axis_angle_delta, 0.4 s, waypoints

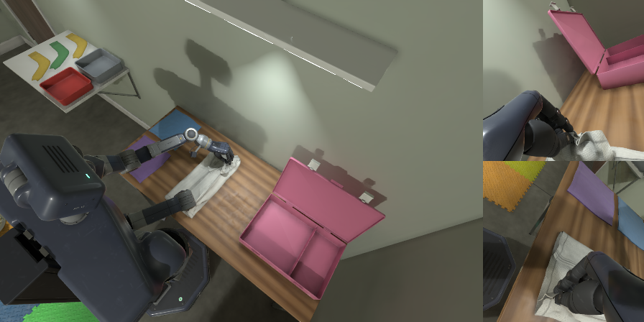R 276 -14 55, 1 -26 -96, 24 94 -25, 0, tips 13 42 125, 21 52 126, 3 51 125, -12 47 121, -28 49 109. L 581 -29 90, 4 -49 -87, -50 74 -44, 0, tips 15 -41 125, 21 -53 126, 4 -51 125, -12 -47 121, -27 -49 110. Base. Camera 106 -389 1161, 42 25 -87, 59 -80 6

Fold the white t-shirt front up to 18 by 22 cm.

right position: 0.0 0.0 0.0; rotation: -0.99 -0.06 -0.10 0.4; thumb: 0.6 3.7 -1.9; index: -0.3 -2.3 -1.0; middle: 0.1 -1.0 -0.5; ring: 0.0 0.0 0.0; little: 0.0 0.0 0.0
left position: 0.0 1.2 -0.6; rotation: -0.99 -0.11 -0.05 1.8; thumb: 0.5 -3.5 -1.9; index: -0.2 2.2 -1.0; middle: 0.1 1.0 -0.5; ring: 0.0 0.0 0.0; little: 0.0 0.0 0.0
base: 0.0 0.0 0.0
